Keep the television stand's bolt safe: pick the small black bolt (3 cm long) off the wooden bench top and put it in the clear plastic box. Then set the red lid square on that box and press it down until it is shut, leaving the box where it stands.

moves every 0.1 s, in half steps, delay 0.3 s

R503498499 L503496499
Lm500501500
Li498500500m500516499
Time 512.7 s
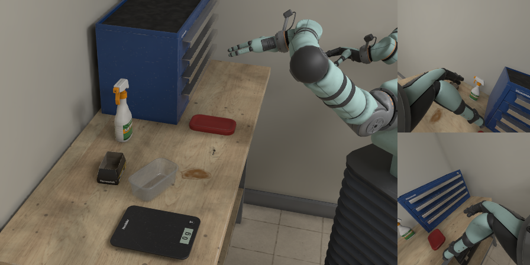C532 R617686666412542477479509597080t513490603i518589604m503590605e711664705 L539659625447551568580502560081t513510603i518411604m503411605e571631537

Li496500500m500537488
Li496500500m501548468
Li497500500m502538463
Lm502518471
hold
Lm500502494
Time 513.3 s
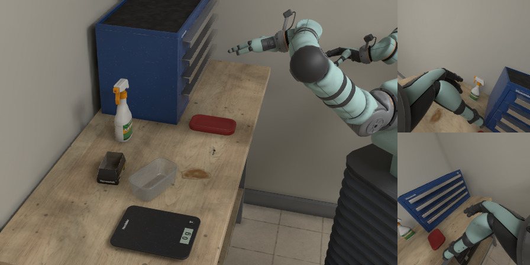C532 R617686666412542477479509597080t513490603i518589604m503590605e711664705 L539659625447551568580502560066t513510603i514411604m504453587e571631538

Lm500500496
L501502498498502499500t500494501i499505501
L499512497494506500500t500491500i499510498
L493528497484512498500t500489495i500512494m500500499
L487544495476518495500t500487488i500513487
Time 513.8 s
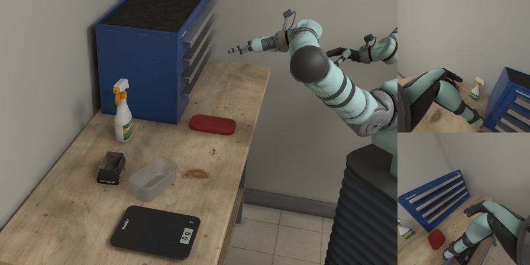C532 R617686666412542477479509597080t513490603i518589604m503590605e711664705 L539659625447551568580502560061t513511603i513411604m505464564e571631538

L481560494469522492500t500488487i500511488
L476574495463526491500t500489490i500510492e487522490
R503496499 L474584496461528490500t501489495i501510497e493512495
L476588497461530490500t501490498i502511500e487518499
L477592497461530490500t501490500i501505500e476532505
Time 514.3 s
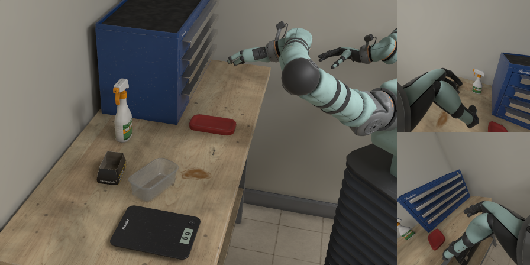C532 R617686666412542477479509597080t513490603i518589604m503590605e711664705 L535672624461567562589509546033t513492593i513431593m505463562e566638535

L476594497461530490500t500494499i501505498m500500499e465552507
L474598496461528490500t500503500i500502500m499500500
L476602497463528491500t500502500i500503501m500500501e446620504
L476604495463528491500t500500501m500500501
L479604498463528491500t500497500
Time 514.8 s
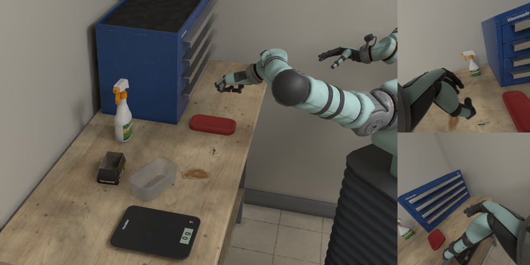C532 R617686666412542477479509597080t513490603i518589604m503590605e711664705 L529699623483590540598512514014t514479590i515442590m505463562e561646535

L483598500466524493500t500496500i500501500
L487586501470522494500t501492497i502508496m500500498
L489564500478518495500t502485494i503515492m500500497
L494540500486512498500t500499499i500502499m500500499
L499520497t500504502i498494503m500500501
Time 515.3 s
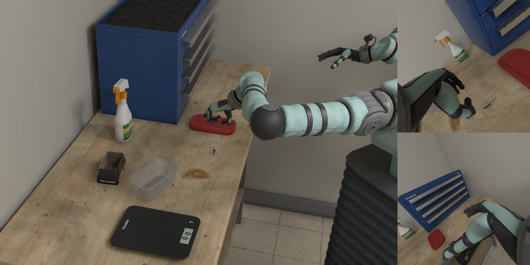C532 R617686666412542477479509597080t513490603i518589604m503590605e711664705 L522728622498600510599503486013t514479591i514444592m505463563e551673539

L501504498
L503496499500500500500t500504502
hold
L503496499
L503502499
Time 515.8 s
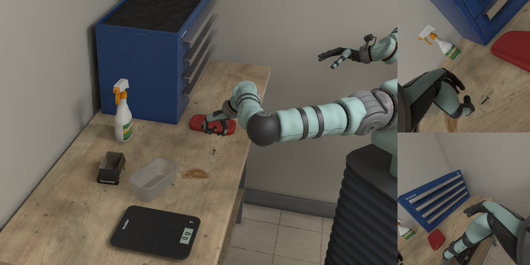C532 R617686666412542477479509597080t513490603i518589604m503590605e711664705 L520737621500600500598500479009t515476590i515446591m505463562e549680542

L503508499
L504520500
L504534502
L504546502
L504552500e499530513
